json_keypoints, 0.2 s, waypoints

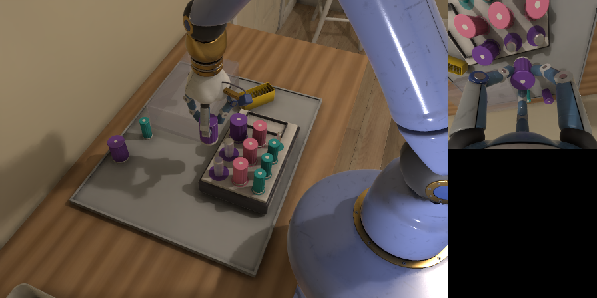R 480 -51 169, 1 1 -100, 58 81 1, 34, tips 0 -24 146, 22 12 147, -23 14 146. Base. Camera 144 424 780, 34 -54 -77, -85 -52 -1
{"arm": {"points": [479.0, -52.2, 289.0, 464.6, -73.6, 168.7, 496.2, -29.2, 169.3], "thumb": [0.0, -23.8, 146.4], "index": [21.7, 12.4, 146.6], "middle": [-23.1, 13.6, 146.0]}, "base": [0.0, 0.0, 0.000]}

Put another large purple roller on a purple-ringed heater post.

{"arm": {"points": [447.7, -66.0, 304.0, 436.3, -81.9, 183.9, 459.6, -49.0, 184.1], "thumb": [0.0, -3.4, 136.9], "index": [-4.7, -3.5, 131.1], "middle": [2.2, -0.9, 132.5]}, "base": [0.5, 0.2, 0.000]}
